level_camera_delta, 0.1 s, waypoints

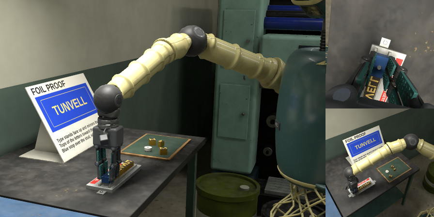R -156 484 1248, 0 100 -1, -94 0 34, 26. Base. Camera 536, 1 22 98, 100 -2 0

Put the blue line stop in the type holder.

R500506500500500500490 B500500500
